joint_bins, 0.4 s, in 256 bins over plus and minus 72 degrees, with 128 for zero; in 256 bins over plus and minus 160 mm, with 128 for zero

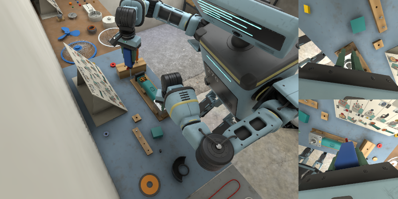R joints 126 54 -80 107 102 -106 15, 469 -279 278, 0 0 -100, 64 -77 0, 42. L joints 112 13 -89 111 -93 91 -29, 379 -13 128, 0 0 -100, 80 -60 0, 19. Torso joints 418. Base. Camera 662 385 861, -25 -54 -81, -92 39 3

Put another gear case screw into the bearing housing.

128 128 128 128 128 128 128 74 126 131 127 105 126 126 102 44 128 128 128 128
